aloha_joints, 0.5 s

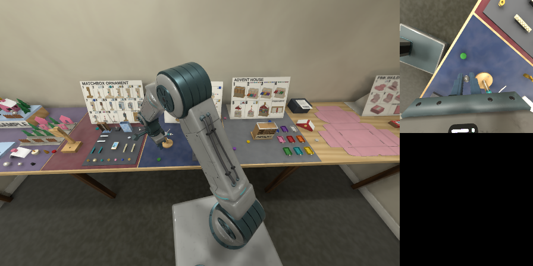R joints -29 31 4 106 -4 42 -85, 479 263 101, 0 0 -100, 86 51 0, 14. Torso joints 505. Base. Camera 0 135 712, 65 -14 -75, -21 -98 0
[-0.505, 0.548, 0.073, 1.855, -0.063, 0.737, -1.487, 0.13, 0.505, 0.000, 0.000, 0.000]

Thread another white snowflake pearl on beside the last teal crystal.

[-0.451, 0.623, 0.159, 1.719, -0.125, 0.804, -1.779, 0.10, 0.505, 0.000, 0.000, 0.000]
